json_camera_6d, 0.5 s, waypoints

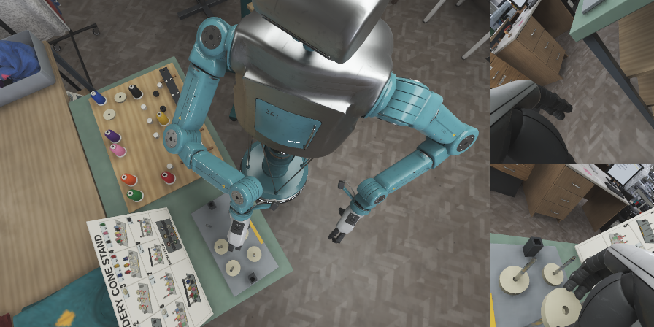R -15 232 761, 3 31 95, -35 89 -28, 47, tips 15 13 125, 22 75 126, 4 75 125. L 357 236 903, 3 31 95, 41 -87 27, 96, tips 15 12 123, 21 -106 124, 4 -106 125. Base. Camera 928, -3 -31 -95
{"right": {"position": [-0.015, 0.232, 0.761], "rotation": [0.936, 0.326, -0.135, -0.352, 0.894, -0.277], "gripper": 0.047, "thumb": [0.015, 0.013, 0.125], "index": [0.022, 0.075, 0.126], "middle": [0.004, 0.075, 0.125]}, "left": {"position": [0.357, 0.236, 0.903], "rotation": [-0.912, -0.382, 0.150, 0.410, -0.872, 0.268], "gripper": 0.096, "thumb": [0.015, 0.012, 0.123], "index": [0.021, -0.106, 0.124], "middle": [0.004, -0.106, 0.125]}, "base": [0.000, 0.000, 0.000]}

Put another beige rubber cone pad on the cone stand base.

{"right": {"position": [-0.012, 0.245, 0.801], "rotation": [0.936, 0.325, -0.136, -0.351, 0.894, -0.278], "gripper": 0.033, "thumb": [0.015, 0.026, 0.123], "index": [0.021, 0.067, 0.124], "middle": [0.004, 0.070, 0.124]}, "left": {"position": [0.357, 0.236, 0.904], "rotation": [-0.912, -0.383, 0.150, 0.410, -0.872, 0.268], "gripper": 0.096, "thumb": [0.015, 0.012, 0.123], "index": [0.021, -0.106, 0.124], "middle": [0.004, -0.106, 0.125]}, "base": [0.000, 0.000, 0.000]}
